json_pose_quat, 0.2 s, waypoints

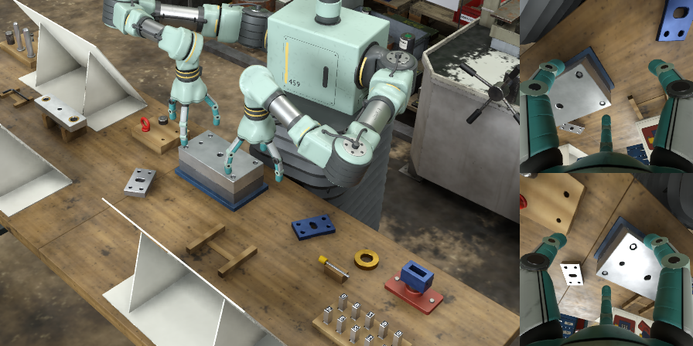R 334 -220 125, 0 1 -100, 11 99 0, 121, tips 0 -71 148, 59 34 149, -59 34 149. L 369 17 125, -1 0 -100, 15 99 0, 130, tips 0 73 147, 63 -36 148, -63 -36 147. Camera 1532 830 1243, -64 -44 -63, -57 82 1
{"right": {"position": [0.334, -0.220, 0.125], "rotation": [0.002, -0.056, -0.998, -0.002], "gripper": 0.121, "thumb": [0.000, -0.071, 0.148], "index": [0.059, 0.034, 0.149], "middle": [-0.059, 0.034, 0.149]}, "left": {"position": [0.369, 0.017, 0.125], "rotation": [0.003, -0.073, -0.997, -0.001], "gripper": 0.130, "thumb": [0.000, 0.073, 0.147], "index": [0.063, -0.036, 0.148], "middle": [-0.063, -0.036, 0.147]}}

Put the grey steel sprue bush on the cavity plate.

{"right": {"position": [0.326, -0.242, 0.127], "rotation": [-0.002, -0.034, -0.999, 0.001], "gripper": 0.116, "thumb": [0.000, -0.065, 0.146], "index": [0.056, 0.032, 0.146], "middle": [-0.056, 0.032, 0.146]}, "left": {"position": [0.373, 0.056, 0.127], "rotation": [0.003, -0.072, -0.997, -0.001], "gripper": 0.103, "thumb": [0.000, 0.059, 0.150], "index": [0.044, -0.025, 0.151], "middle": [-0.044, -0.025, 0.150]}}
